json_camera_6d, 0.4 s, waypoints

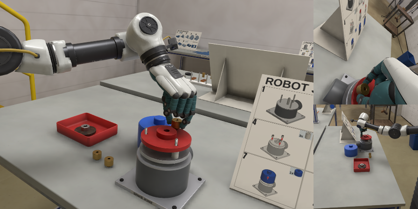R 48 40 604, -7 94 33, 80 26 -55, 10, tips 15 29 124, 15 64 125, 7 44 64, -10 42 57, -22 41 52. Base. Camera 387, 8 -94 -33
{"arm": {"position": [0.048, 0.040, 0.604], "rotation": [0.598, -0.222, 0.770, 0.798, 0.255, -0.546], "gripper": 0.010, "thumb": [0.015, 0.029, 0.124], "index": [0.015, 0.064, 0.125], "middle": [0.007, 0.044, 0.064], "ring": [-0.010, 0.042, 0.057], "little": [-0.022, 0.041, 0.052]}, "base": [0.000, 0.000, 0.000]}

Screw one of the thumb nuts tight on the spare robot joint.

{"arm": {"position": [0.047, 0.041, 0.604], "rotation": [0.598, -0.222, 0.770, 0.798, 0.255, -0.546], "gripper": 0.007, "thumb": [0.016, 0.030, 0.124], "index": [0.015, 0.064, 0.126], "middle": [0.007, 0.045, 0.065], "ring": [-0.010, 0.042, 0.058], "little": [-0.021, 0.041, 0.052]}, "base": [0.000, 0.000, 0.000]}
